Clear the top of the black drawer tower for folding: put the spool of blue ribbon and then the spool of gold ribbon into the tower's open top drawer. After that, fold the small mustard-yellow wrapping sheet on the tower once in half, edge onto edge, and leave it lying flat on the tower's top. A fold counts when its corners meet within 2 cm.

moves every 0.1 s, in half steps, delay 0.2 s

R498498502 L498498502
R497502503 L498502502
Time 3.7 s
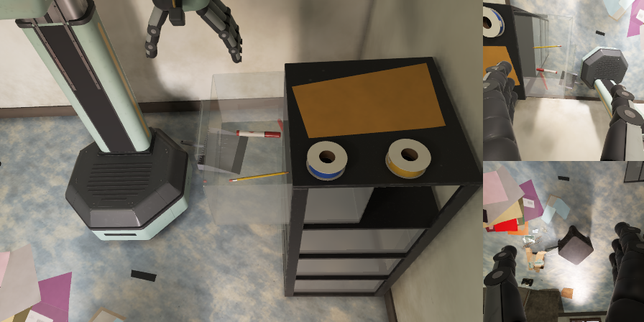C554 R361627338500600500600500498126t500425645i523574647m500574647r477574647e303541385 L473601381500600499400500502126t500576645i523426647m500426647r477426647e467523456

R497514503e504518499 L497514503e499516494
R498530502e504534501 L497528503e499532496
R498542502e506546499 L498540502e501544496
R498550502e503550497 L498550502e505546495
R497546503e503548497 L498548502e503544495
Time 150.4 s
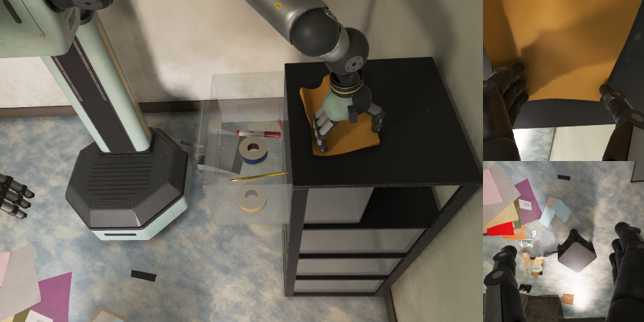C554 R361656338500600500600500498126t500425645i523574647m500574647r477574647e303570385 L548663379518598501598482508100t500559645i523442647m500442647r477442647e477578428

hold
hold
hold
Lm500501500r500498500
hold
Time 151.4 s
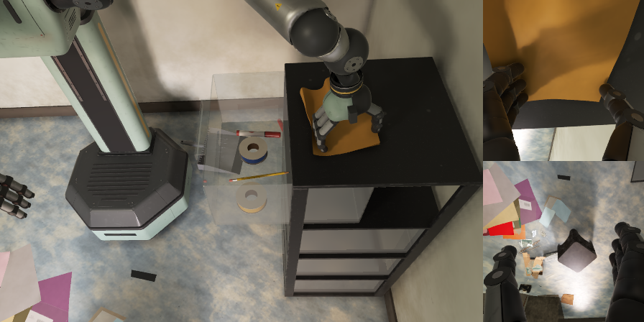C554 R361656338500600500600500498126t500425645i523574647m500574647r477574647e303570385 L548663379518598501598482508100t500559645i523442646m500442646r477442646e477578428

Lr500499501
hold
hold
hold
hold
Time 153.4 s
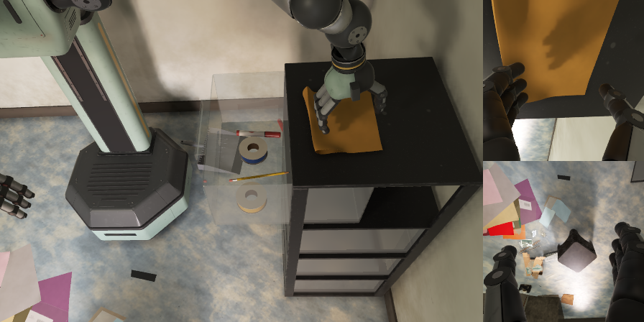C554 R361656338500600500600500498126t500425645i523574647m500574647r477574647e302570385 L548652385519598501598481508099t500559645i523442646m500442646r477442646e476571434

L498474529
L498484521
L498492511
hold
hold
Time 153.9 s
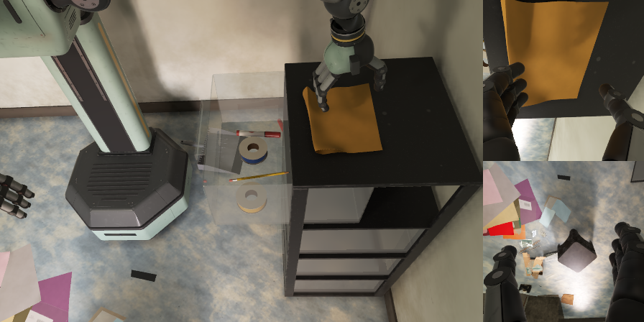C554 R361656338500600500600500498126t500425645i523574647m500574647r477574647e302570385 L548645394519598501598481508099t500559645i523442646m500442646r477442646e475567441

L493490504t500502500i500499500m500499500r500499500
L484480503t500505500i500495500m500495500r500495500
L472466504t500508500i500492500m500492500r500492500
L462454504t500509500i500492501m500489500r500490500
L452448504t500511500i500490501m500493501r500493501e474458514
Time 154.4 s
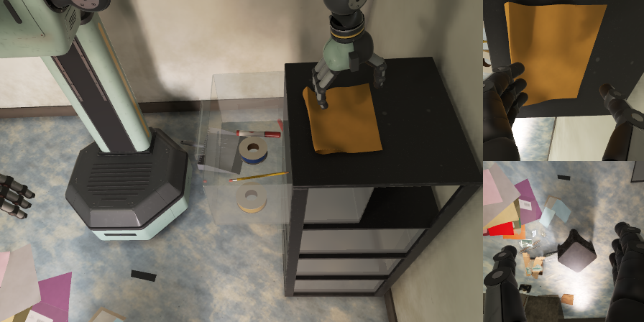C554 R361656338500600500600500498126t500425645i523574647m500574647r477574647e302570385 L547643394519598501598481508102t500561645i523441646m500441647r477441646e475565442

L442450504t500507501i500495501m500491500r500492500e471454518
L431456505i500494500r500494500
L423462504t500503500r500496500
L419466505e468460531
L417470506t500502499e465460526
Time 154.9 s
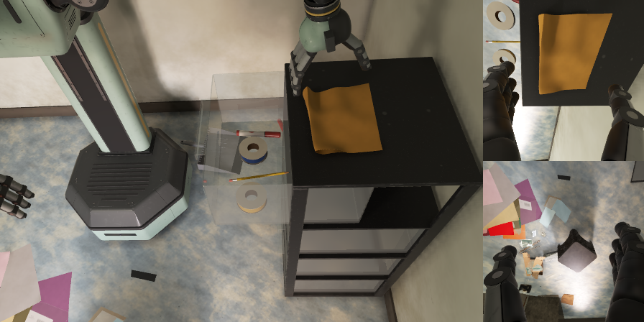C554 R360656338500600500600500498126t500425645i523574647m500574647r477574647e302570385 L534631395519598501598481508126t500573646i523429647m500427647r477427646e469555449

L419472505
L429474505500502500500
L448480505
L466486503
L482492502
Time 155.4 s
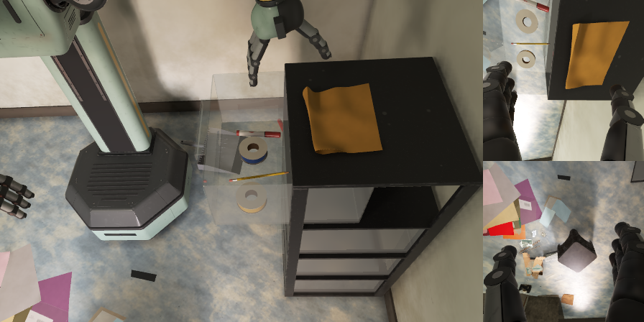C554 R360656338500600500600500498126t500425645i523574647m500574647r477574647e303570385 L513624395520598501598480508126t500575645i523426647m500426647r477426647e461546459

hold
hold
hold
hold
hold
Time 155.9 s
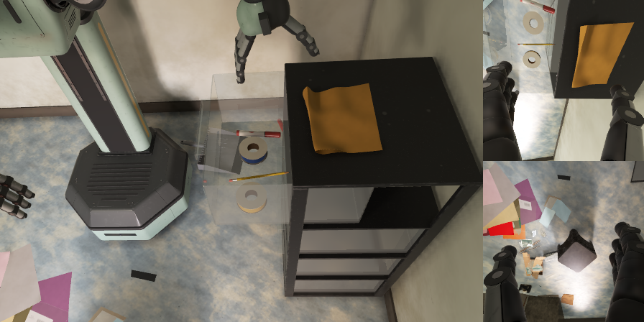C554 R361656338500600500600500498126t500425645i523574647m500574647r477574647e303570385 L508622395519598501598481508126t500575645i523426647m500426647r477426647e460545461

hold
hold
hold
hold
hold
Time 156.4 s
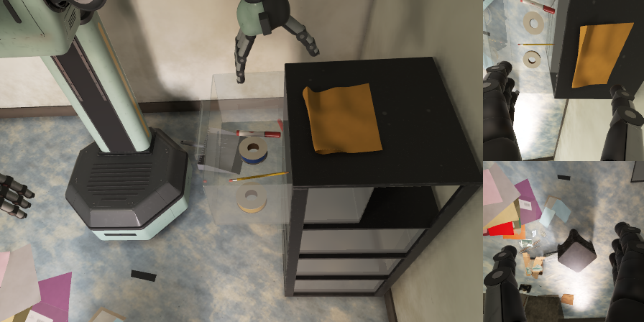C554 R361656338500600500600500498126t500425645i523574647m500574647r477574647e303570385 L508622395519598501598481508126t500575645i523426647m500426647r477426647e460545461

done
